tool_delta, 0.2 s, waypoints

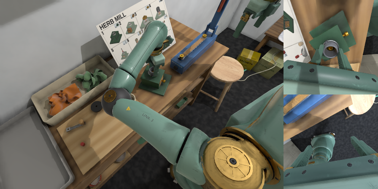R 411 396 529, 0 100 0, 88 0 48, 110. L 21 540 456, -3 100 0, 39 1 -92, 39. Base. Camera 641, -6 86 50, 100 7 0

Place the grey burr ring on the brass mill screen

R500500500 L498499503498502500490 B500500500
